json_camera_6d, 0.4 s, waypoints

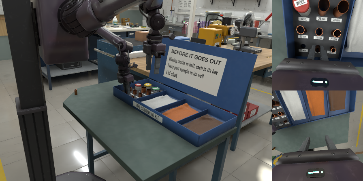R 73 -95 988, -4 93 38, 49 34 -80, 53. L -54 8 1351, 11 88 47, 60 32 -74, 16. Base. Camera 562, 3 -93 -37
{"right": {"position": [0.073, -0.095, 0.988], "rotation": [0.870, -0.155, 0.468, 0.492, 0.344, -0.800], "gripper": 0.053}, "left": {"position": [-0.054, 0.008, 1.351], "rotation": [0.795, -0.359, 0.489, 0.597, 0.318, -0.736], "gripper": 0.016}, "base": [0.000, 0.000, 0.000]}

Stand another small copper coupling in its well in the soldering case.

{"right": {"position": [0.073, -0.095, 0.988], "rotation": [0.870, -0.155, 0.468, 0.492, 0.343, -0.800], "gripper": 0.053}, "left": {"position": [-0.054, 0.014, 1.354], "rotation": [0.794, -0.359, 0.490, 0.598, 0.317, -0.736], "gripper": 0.014}, "base": [0.000, 0.000, 0.000]}
